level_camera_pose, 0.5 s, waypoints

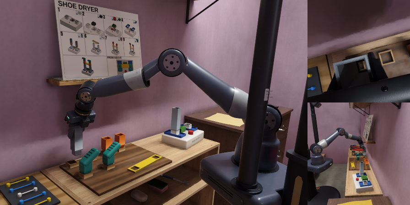R -316 360 1001, -34 88 32, 68 0 73, 37. Base. Camera 1227, 1 20 98, 100 -5 0
R421590500466588532568500573037 B500500500

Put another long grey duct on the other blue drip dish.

R453576529465588532567499574027
